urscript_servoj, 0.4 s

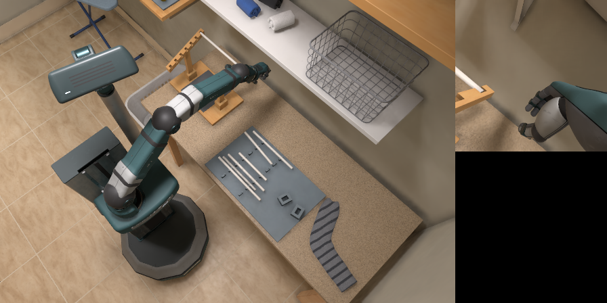R joints -92 48 59 28 3, 11 768 279, -4 14 -99, 0 99 14, 26, tips 15 27 124, 21 67 125, 4 67 125. Torso joints 713. Base. Camera 624 73 1531, -32 26 -91, 67 75 -3
servoj([-1.6120, 0.8351, 1.0313, 0.4869, 0.0557])
rq_move(187)
set_thumb([0.015, 0.027, 0.124])
set_index([0.021, 0.067, 0.125])
set_middle([0.004, 0.067, 0.125])
set_torso([0.713])
set_base([0.000, 0.000, 0.0000])

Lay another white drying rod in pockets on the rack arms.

set_base([0.108, 0.000, -0.0022])
